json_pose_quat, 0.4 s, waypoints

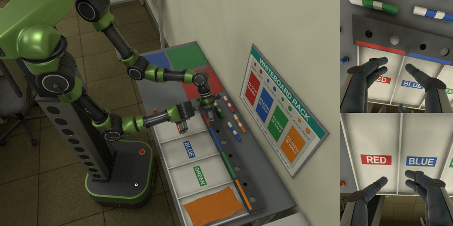R 475 -37 105, 0 0 -100, 49 -87 0, 37, tips 0 -28 145, 12 27 147, -12 27 146. L 614 44 107, 0 0 -100, 49 -87 0, 37, tips 0 28 146, 12 -27 147, -12 -26 147. Base. Camera 554 -820 1227, -10 61 -78, 99 9 -6
{"right": {"position": [0.475, -0.037, 0.105], "rotation": [0.000, -0.967, -0.255, 0.000], "gripper": 0.037, "thumb": [0.000, -0.028, 0.145], "index": [0.012, 0.027, 0.147], "middle": [-0.012, 0.027, 0.146]}, "left": {"position": [0.614, 0.044, 0.107], "rotation": [0.001, 0.967, 0.255, 0.001], "gripper": 0.037, "thumb": [0.000, 0.028, 0.146], "index": [0.012, -0.027, 0.147], "middle": [-0.012, -0.026, 0.147]}, "base": [0.000, 0.000, 0.000]}

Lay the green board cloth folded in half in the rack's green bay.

{"right": {"rotation": [0.001, -0.967, -0.255, -0.001], "index": [0.012, 0.027, 0.146]}, "left": {"index": [0.012, -0.027, 0.146]}, "base": [-0.052, 0.117, 0.040]}
